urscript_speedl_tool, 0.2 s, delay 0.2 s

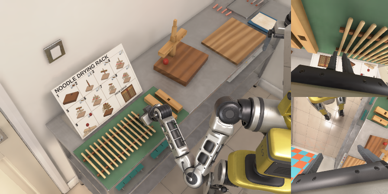R 546 809 829, 0 100 0, -99 0 17, 110. L -7 1182 742, -41 81 41, -71 0 -70, 17. Base. Camera 1253, 0 81 59, 100 0 0

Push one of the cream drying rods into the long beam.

speedl(in_tool([0.000, 0.000, 0.000, 0.00, 0.00, 0.00]), a=5) # right
rq_move(0) # right
speedl(in_tool([0.000, 0.000, 0.000, 0.00, 0.00, 0.00]), a=5) # left
rq_move(216) # left
set_base([0.000, 0.000, 0.00])
